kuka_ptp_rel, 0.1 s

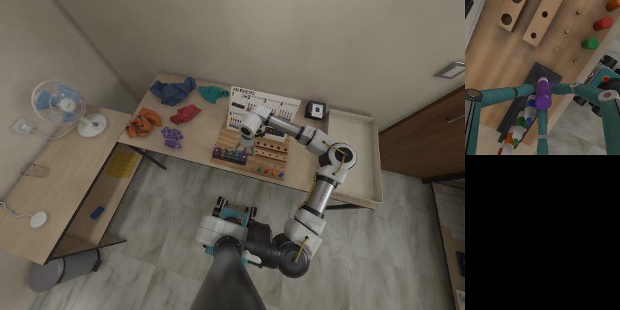R joints 105 20 -95 96 -82 87 74, 475 49 141, 0 0 -100, -100 -3 0, 31, tips 0 -22 199, 19 11 199, -19 11 199. Torso joints 280. Base. Camera 115 12 999, 34 11 -93, 29 -96 0

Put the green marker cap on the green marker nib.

PTP_REL {A1 0.22, A2 0.04, A3 0.17, A4 0.00, A5 0.23, A6 0.22, A7 -0.02}
GRIP(31.9)
